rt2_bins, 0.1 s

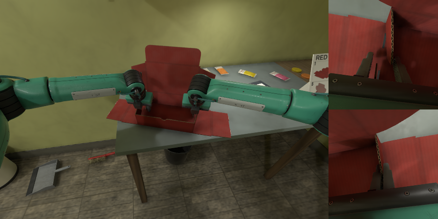R 661 -91 37, 40 -6 -91, -13 -99 1, 2. L 672 151 30, 35 -4 -94, -11 -99 0, 43. Base. Head 5 43. Camera 136 7 526, 73 6 -68, 8 -100 0

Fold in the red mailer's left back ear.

0 128 128 128 128 128 128 248 128 128 128 128 128 128 163 128 128 128 128 128
